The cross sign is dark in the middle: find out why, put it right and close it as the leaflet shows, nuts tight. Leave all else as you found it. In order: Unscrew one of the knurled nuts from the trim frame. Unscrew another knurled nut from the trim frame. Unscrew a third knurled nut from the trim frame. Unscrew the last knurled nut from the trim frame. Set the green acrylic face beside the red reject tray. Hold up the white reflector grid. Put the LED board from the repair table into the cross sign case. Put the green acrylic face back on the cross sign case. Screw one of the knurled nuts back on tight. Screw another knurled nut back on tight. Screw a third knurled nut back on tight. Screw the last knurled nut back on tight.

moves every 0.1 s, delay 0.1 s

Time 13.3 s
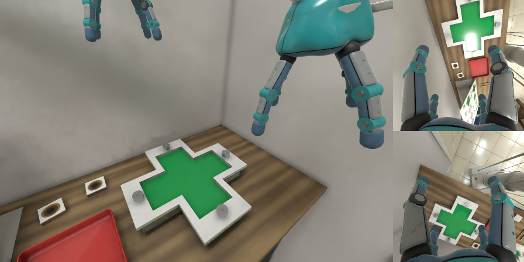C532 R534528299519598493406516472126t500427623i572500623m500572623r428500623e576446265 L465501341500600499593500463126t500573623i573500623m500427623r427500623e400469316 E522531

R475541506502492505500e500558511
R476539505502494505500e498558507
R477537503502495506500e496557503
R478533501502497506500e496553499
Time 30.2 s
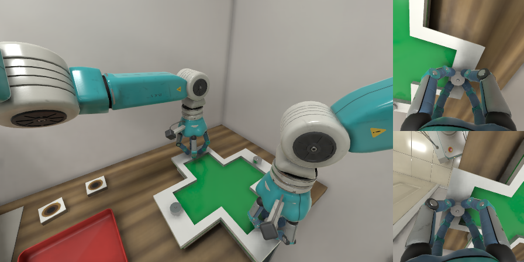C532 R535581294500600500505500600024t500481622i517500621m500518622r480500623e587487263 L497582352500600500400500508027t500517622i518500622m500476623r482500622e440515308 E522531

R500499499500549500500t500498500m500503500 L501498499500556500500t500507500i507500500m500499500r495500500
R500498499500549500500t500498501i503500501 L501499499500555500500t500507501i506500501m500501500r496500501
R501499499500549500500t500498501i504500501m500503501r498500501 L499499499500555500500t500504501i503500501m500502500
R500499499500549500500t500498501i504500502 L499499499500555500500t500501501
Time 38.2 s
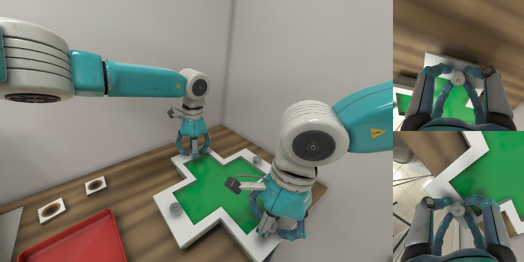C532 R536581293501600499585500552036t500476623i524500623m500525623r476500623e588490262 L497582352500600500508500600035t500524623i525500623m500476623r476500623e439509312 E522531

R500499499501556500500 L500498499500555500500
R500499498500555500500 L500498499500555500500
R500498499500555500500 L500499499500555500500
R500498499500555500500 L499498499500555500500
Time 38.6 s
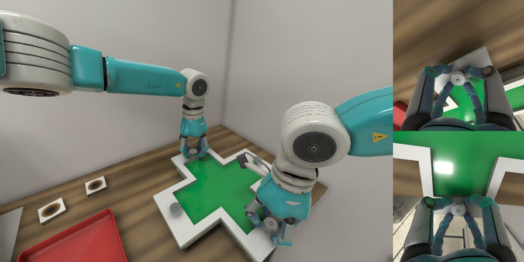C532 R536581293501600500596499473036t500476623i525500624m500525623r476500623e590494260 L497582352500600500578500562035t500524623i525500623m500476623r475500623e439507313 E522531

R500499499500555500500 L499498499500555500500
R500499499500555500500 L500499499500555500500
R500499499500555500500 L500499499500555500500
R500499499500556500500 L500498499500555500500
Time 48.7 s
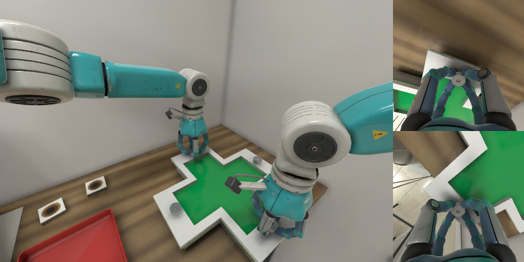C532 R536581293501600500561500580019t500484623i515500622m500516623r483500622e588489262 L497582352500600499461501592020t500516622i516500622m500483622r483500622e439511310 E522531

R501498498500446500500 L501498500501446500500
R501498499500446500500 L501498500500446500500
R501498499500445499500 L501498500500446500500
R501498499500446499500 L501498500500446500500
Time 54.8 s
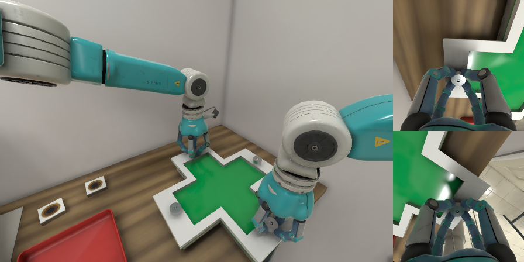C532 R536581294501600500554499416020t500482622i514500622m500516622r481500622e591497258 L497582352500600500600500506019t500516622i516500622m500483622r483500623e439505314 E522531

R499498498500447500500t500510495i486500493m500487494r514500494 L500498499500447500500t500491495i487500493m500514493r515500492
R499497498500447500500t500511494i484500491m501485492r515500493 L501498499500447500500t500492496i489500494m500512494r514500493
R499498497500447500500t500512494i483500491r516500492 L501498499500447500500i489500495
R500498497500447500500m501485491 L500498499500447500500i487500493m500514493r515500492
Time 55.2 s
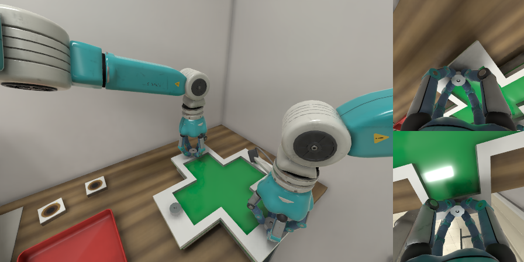C532 R536581294501600500598499479019t500483622i515500622m500515622r482500622e590493260 L497582352500600499567501574019t500516622i516500622m500483622r484500622e439507313 E522531

R500498497499447500500t500511494m501485491 L500498499501447500500t500490495i485500492m500516492r517500491
R500498497499447500500i483499490m501485492r515499492 L501498499501447500500i484500492m500517492r518500491
R500498497500447500500 L501498499500447500500e502508495
R501498497500447500500i483499490m501485492r515499492 L501498499500447500500r517500491
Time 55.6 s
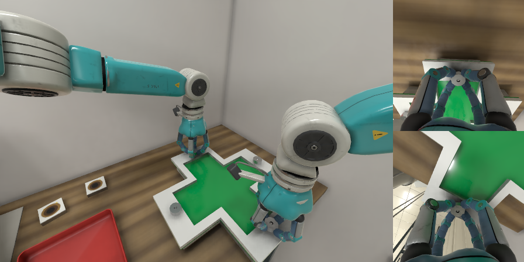C532 R536581294500600500584500554019t500483622i515500622m500515622r482500622e589490261 L497582352500600500495500600019t500516622i516500622m500483622r484500622e439509311 E522531

R501498497500447499500i483499490m502484491r515499492 L501498499500447500500
R501498498500447499500i483499490m502484491 L500498500500447500500
R502498498500447499500i483499491m502484492r515499493 L500498500500447500500
R502497498500447500500i483499491m502484492r515499493 L501498500501447500500
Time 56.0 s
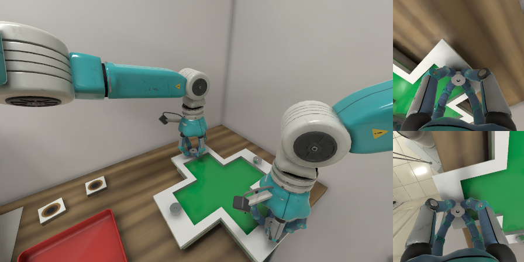C532 R536581294500600500522500598019t500483622i514500622m500516622r482500622e587487263 L497582352500600499426501567019t500516622i516500622m500484622r484500622e439512310 E522531

R502498498500447500500i483499491m502484492r515499493 L501498500500447500500
R502498499500447499500i483499490m502484491r515499492 L500498500500447500500
R502498499500450499500i483499490m503484491r515499492 L500498500500451500500
R502498500500468499500i483499490m503484491r516499492 L500498500500469500500
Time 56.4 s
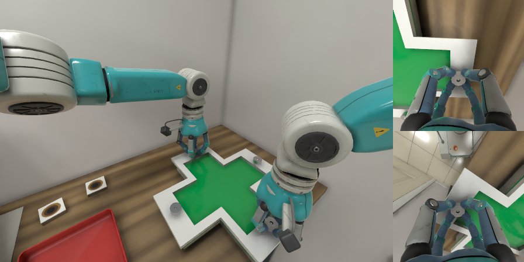C532 R536581293500600500447500585019t500483622i514500622m500516622r482500622e586485264 L497582352500600499400500496019t500516622i516500622m500484622r484500622e440514309 E522531

Ri483499490m503484491r516499492 L500498500500488500500
Ri483499490m503484491r515499492
Ri483499490m503484491r515499492
R500499499500500500500i483499490m503484491r515499492
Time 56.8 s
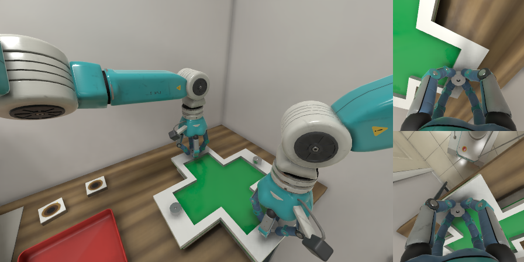C532 R536581293500600500432500573019t500483622i514500622m500516622r482500622e586485264 L497581352500600499403500477019t500516622i516500622m500484622r484500622e440515308 E522531

Ri483499490m503484491r515499492
Ri483499491m503484492r516499493
Ri484499491m503485492r516499492
Rt501509495i486499492m503487493r514499493 Lt500490495i486501493m501514493r514501493
R501498500t500504498i494500497m501494497r506500497 Lt500496498i494500497m500506497r506500497
R502497500500503500500t500499500i501500500m500501500r499500500 L500498500501502500500t500501500i501500500m500499500r499500500
R502497500500519500500t500498500i502500500m500502500r498500500 L501498500501519500500t500502500i502500500m500498500r498500500
R502498500500538500500t500497500i502500500m500502500r497500500 L501498500500540500500t500503500i503500500m500497500r497500500
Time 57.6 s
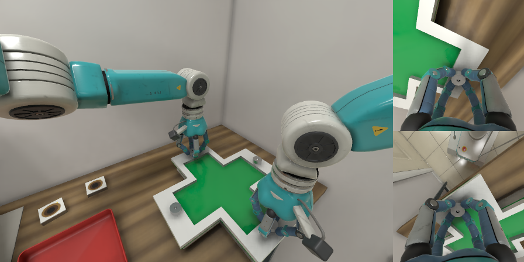C532 R536581293500600500435500576022t500482622i516500622m500518622r481500622e587485264 L497581352500600500402500481022t500518623i518500622m500483623r483500623e440514309 E522531

R501498500500550500500t500496500i502500500m500503500r496500500 L500498499500551500500t500503500i503500500m500496500r496500500
R500499500500553500500t500498500i502500499r497500500 L499499499500554500500t500504500i505500500m500495500r495500500
R500499500500553500500t500499500m500501499r499500500 L499499499500554500500t500504500i505500500m500495500r495500500
R500499499500552500500i501500499m500502499 L500498499500554500500
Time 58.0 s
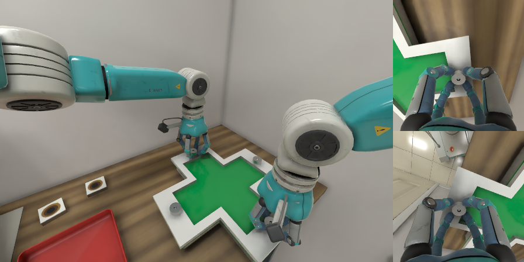C532 R536581293500600500502500600029t500479622i519500622m500521623r477500622e588488263 L497581352500600500415500553030t500522623i522500622m500478622r478500623e439511311 E522531

R500498499500552500500t500498500i504500500m500503500r499500500 L500498499500554500500i502500501m500498501
R499498499500553500500i504500501m500502501 L500499499500554500500
R500499499500553500500t500499501i503500501 L500499499500554500500
R500499499500553500500t500499501m500501501r499500501 L500499499501554500500
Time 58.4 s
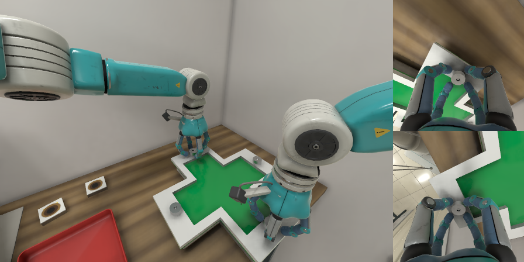C532 R536581293501600500572500570033t500477622i523500622m500523623r477500622e589490261 L497581352500600499479501598035t500524623i525500623m500476623r476500623e439508312 E522531

R500499499500553500500t500499501 L499498499501555500500
R499499499500553500500i501500500m500501500 L499498499500554500500
R500498499500553500500t500499500 L499498499500554500500
R500498499500552500500m500501500 L500499499500554500500
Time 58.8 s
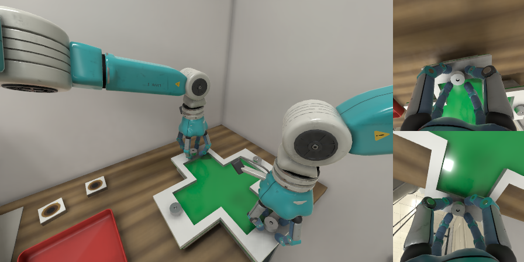C532 R536581293500600499600500499034t500476623i524500623m500524623r476500623e590494260 L497581352500600500555500583035t500524623i525500623m500476623r476500623e439506313 E522531

R500499499501552500500 L500498499500554500500
R499499499501553500500e501506497 L500498499500554500500e501499501
R500499499500553500500 L500498499500554500500
R500498499500552500500 L500499499500554500500
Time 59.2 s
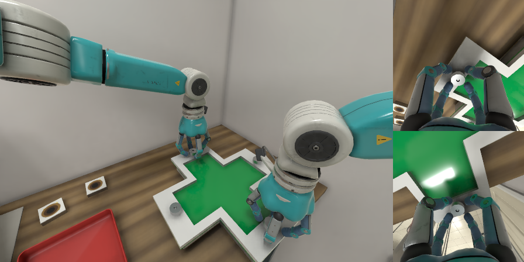C532 R536581293500600500570500429036t500476623i524500623m500524623r476500623e591497258 L497581352500600500598500518035t500524623i525500623m500476623r476500623e439504314 E522531

R500499499500553500500 L499499500500554500500
R500499499500551500500 L499499499500553500500
R500499499500535500500 L500498499500536500500
R500499499500515499500 L500498499500515500500
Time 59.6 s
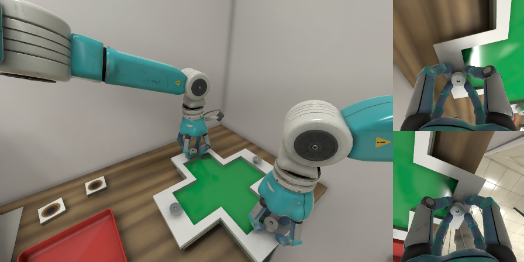C532 R536581293500600500504500400036t500476623i524500623m500524623r476500623e592501256 L497581352500600500583500445035t500524623i525500623m500476623r476500623e439503315 E522531

hold
hold
hold
hold
hold
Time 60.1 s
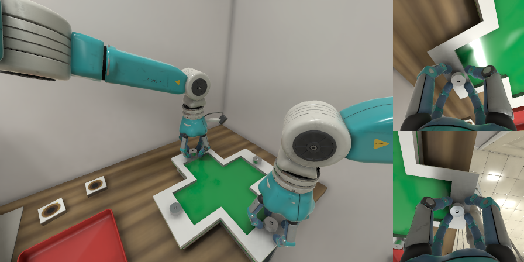C532 R536581293501600500498500400036t500476623i524500623m500524623r476500623e592501256 L497581352500600500580500440035t500524623i525500623m500476623r476500623e439503315 E522531

L499499499
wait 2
Rt500502500i499500500m500498500r503500500 Lt500498500i498500500m500503500r502500500
R500498499500499500500t500504500i496500500m500495500r505500500 L499498499500499500500t500496500i495500500m500505500r504500500
Rt500504500r505500500 Lm500506500
R500498499500499500500t500504500i496500500m500495500r505500500 L500498499500499500500t500496501i495500500m500506500r504500501
Rt500504500i496500500m500495500r505500500 Lt500496501i495500500m500505500r504500501
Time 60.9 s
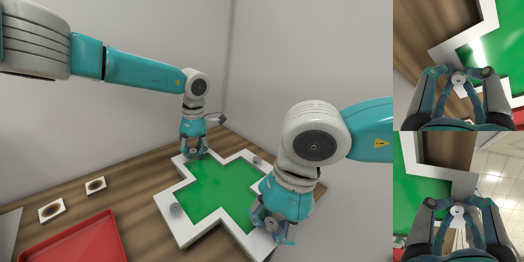C532 R536581293501600500499500400028t500479623i521500623m500520623r479500623e592501256 L497581352500600500580500441027t500521623i521500623m500480623r479500623e439503315 E522531

R500499500500495500500t500504500i496500500m500496500r500500499 L500498499500495500500t500495500i495500500r505500500
R500499500500477500500t500501500i496500500r500500499 L500499499500477500500t500498499i497500499m500505498r503500498
R500499499500458500500t500503498i496500498m500495497r509500496 L500499499500458500500t500495497i492500496m500511495r508500496
R500498499500448500500t500506497i492500496m500489495r515500495 L500499499500449500500t500492495i487500493m500516492r513500493
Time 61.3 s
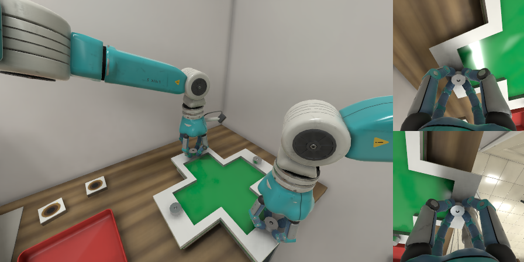C532 R536581293501600500522499402023t500482623i517500623m500518624r480500623e591499257 L497581352500600500592500461021t500517623i517500623m500482624r482500623e439503315 E522531

R499498499500446500500t500509496i490500494m500486493r517500493 L500498499500447500500t500490494i485500491m500518490r515500492
R500498499500447500500t500510495i489500494m500486493r517500492 L500498499500446500500t500490494i484500491m500518489r516500491
R500498499500447500500t500508496i491500495m500488494r514500493 L500497499501446500500m500518490e499507497
R500498499500446500500t500509496i490500495r515500493 L500497499501447500500t500490495
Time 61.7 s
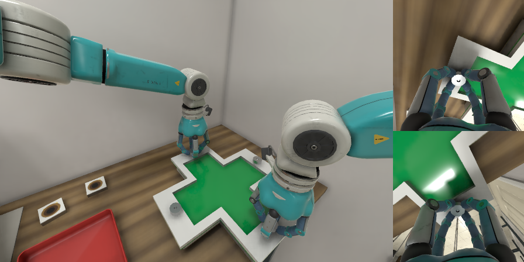C532 R536581293501600500584499446020t500483623i515500621m500516622r482500623e590495259 L496582352500600499593500538019t500516622i516500622m500484623r483500622e439505314 E522531

R500498498500446500500t500510495i488500494m500486493r517500492 L501497499500447500500m500518490
R500498498500446500500t500512494i486500493m500484491r519500490 L501497499500446500500
R500498498500447500500i485500492m500483491r519500490 L500497499500446500500
R500498498500447500500 L500497499501447500500
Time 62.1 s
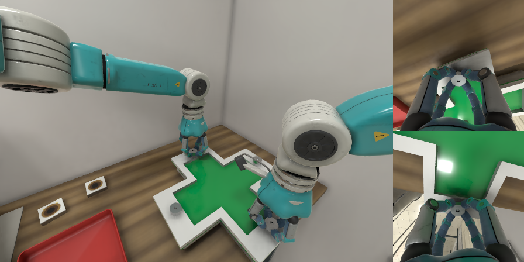C532 R536581293501600500597499523019t500483622i516500621m500515622r483500623e589491261 L497582351500600499538501592019t500516622i516500622m500484623r484500622e439507312 E522531

R500498498500446500500 L501497499501447500500
R500498498500446500500 L500497499500446500500
R500498498500446500500 L500497499500446500500
R501498498500446500500 L500498499500447500500
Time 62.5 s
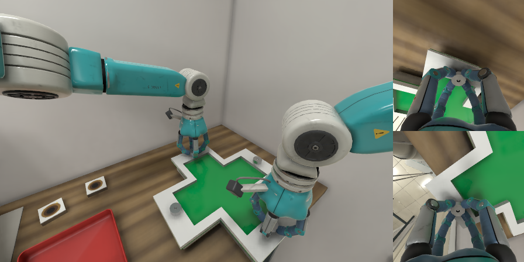C532 R536581294500600500552500585019t500483622i516500621m500515622r483500623e588489262 L497581351500600500461500592019t500516622i516500622m500484623r484500622e439509311 E522531

R501498498500447499500 L500499499500447500500
R500498498500447499500 L500499499500446500500e502509494
R501499498500446500500 L500499499500446500500
R501499499500446500500 L500499499500447500500
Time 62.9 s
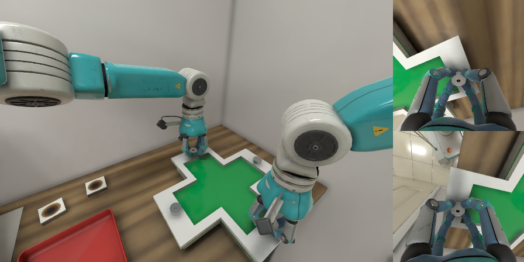C532 R536581293501600500476500597019t500483622i515500621m500516622r483500623e587486263 L497582351500600500407500537018t500516622i516500622m500484623r484500622e439513309 E522531

R501499499500450500500 L500498499500450500500
R501498499500469499500 L500498499500468500500
R501498499500488499500
R501499499
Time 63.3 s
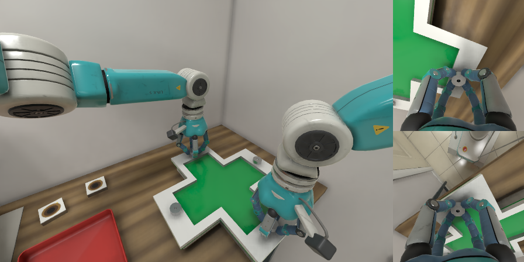C532 R536581293500600500427501568019t500483622i515500621m500516622r483500623e586485264 L497581351500600500402500480018t500516622i516500622m500484623r484500622e440514308 E522531

hold
L500498499500500500500i484501492r515501493
R501496499 L499496500
R501494499 L499494500
